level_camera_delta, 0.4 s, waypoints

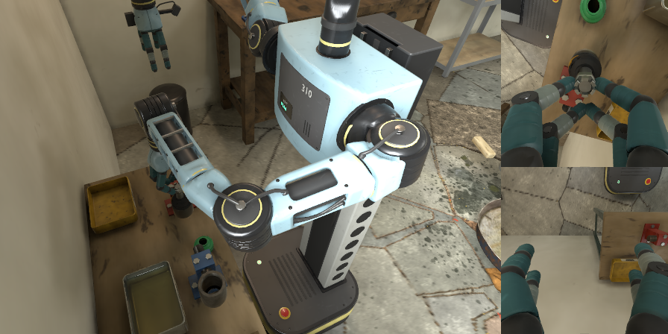R -271 444 867, 0 100 0, 41 0 -91, 112, tips 19 -66 131, 19 66 131, -19 66 131, -19 -66 131. L -195 620 536, 1 100 0, -71 0 -70, 18, tips 18 18 130, 19 -17 131, -19 -3 131, -19 7 131. Base. Camera 778, 0 72 69, 100 0 0

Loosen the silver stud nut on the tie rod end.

R500500500500500500500 L495499493500443500485t500486495i500521490m500521487r500479488
